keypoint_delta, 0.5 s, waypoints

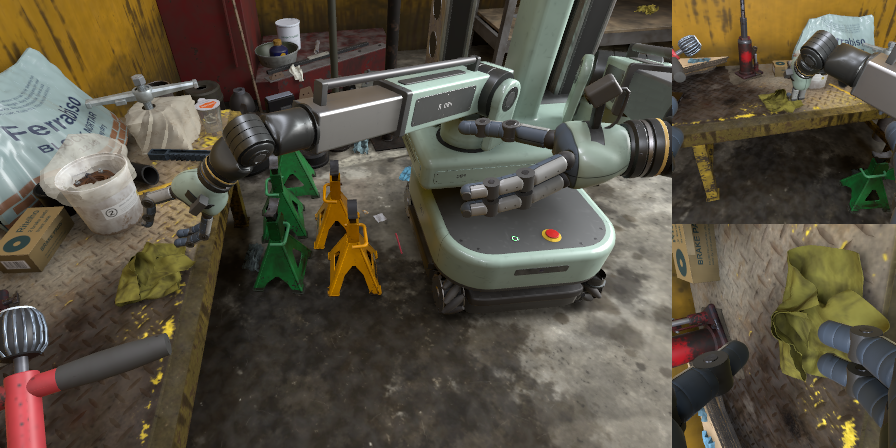R -319 475 514, -73 69 -3, 68 73 8, 44, tips 0 -31 146, 12 29 147, -12 30 147. L 147 265 388, -96 18 20, 20 0 98, 126, tips 0 75 145, 12 -74 147, -12 -74 147. Camera 1024, -3 68 73, 100 4 0

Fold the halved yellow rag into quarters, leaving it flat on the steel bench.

R483507492521524497486485500t500517497i500486498m500487498 L500500500
